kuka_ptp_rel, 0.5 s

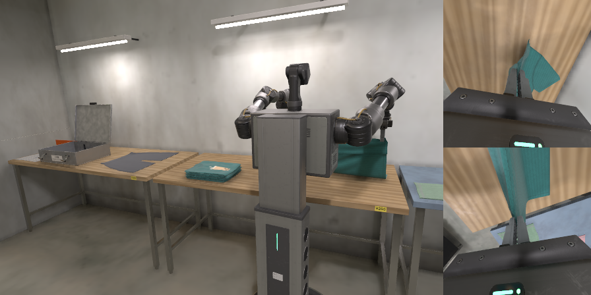R joints 116 17 -134 54 -75 40 -145, 663 -321 265, 1 0 -100, 100 -3 1, 4. L joints 113 10 -138 46 -75 46 30, 678 291 263, 0 0 -100, 100 -2 0, 4. Torso joints 731. Base. Camera -1199 -413 646, 82 53 -23, 54 -84 -6

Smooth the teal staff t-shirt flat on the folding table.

R: PTP_REL {A1 -0.17, A2 -0.52, A3 -0.55, A4 -1.03, A5 -0.04, A6 0.71, A7 -0.53}
R: GRIP(0.0)
L: PTP_REL {A1 -0.27, A2 -0.91, A3 -1.35, A4 -1.52, A5 0.12, A6 1.51, A7 -0.59}
L: GRIP(1.9)
